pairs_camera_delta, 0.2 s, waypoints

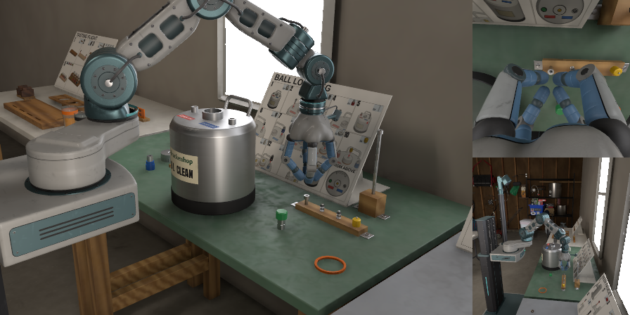R 174 43 1243, -1 94 34, -4 34 -94, 17, tips 0 -19 155, 17 0 153, 0 17 153, -17 0 153. Base. Camera 554, 1 -94 -34

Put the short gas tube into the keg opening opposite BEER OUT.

position x=+0 y=+0 z=+0 rotation rx=+0.1 ry=+0.1 rz=-0.1 grip=+13 thumb thumb_x=+0 thumb_y=-6 thumb_z=+2 index index_x=+8 index_y=+0 index_z=+3 middle middle_x=+0 middle_y=+8 middle_z=+4 ring ring_x=-7 ring_y=+0 ring_z=+4
